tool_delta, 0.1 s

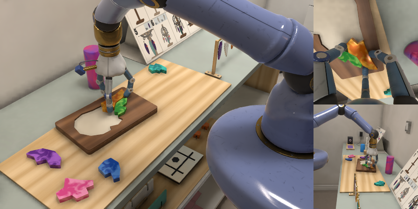R -131 595 842, -1 100 -2, 4 2 100, 62, tips 0 -57 147, 15 8 147, -37 20 146. Base. Camera 640, 0 60 80, 100 0 0

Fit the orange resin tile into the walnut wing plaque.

R500500500500500500528t500481497i507505499m485509499
